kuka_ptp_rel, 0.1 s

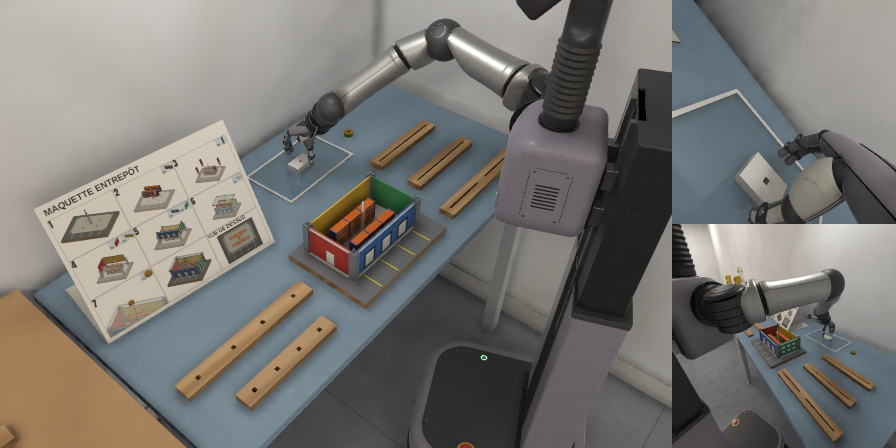R joints 101 37 45 77 -115 -40 83, 629 -234 779, 0 1 -100, 93 -36 0, 58, tips 12 4 105, 20 75 106, 5 75 106, -9 34 55. Torso joints 713. Base. Camera 123 1002 1809, 23 -69 -69, -95 -31 -1

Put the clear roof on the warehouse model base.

PTP_REL {A1 -0.97, A2 -0.51, A3 -0.08, A4 -1.14, A5 -0.14, A6 0.70, A7 0.15}
